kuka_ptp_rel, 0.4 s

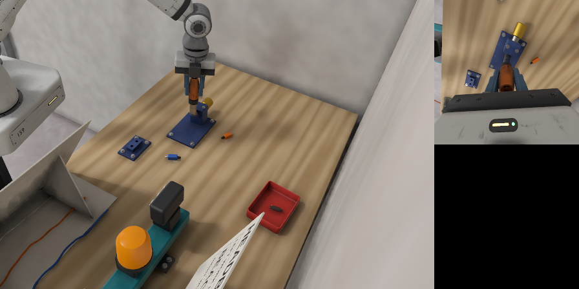R joints -22 35 92 0 53 95, 599 213 157, 0 0 -100, 96 29 0, 29. Torso joints 498. Base. Camera 873 -671 852, -15 70 -70, 96 28 8

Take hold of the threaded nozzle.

PTP_REL {A1 0.09, A2 0.15, A3 -0.21, A4 0.03, A5 0.17, A6 38.71}
GRIP(44.5)
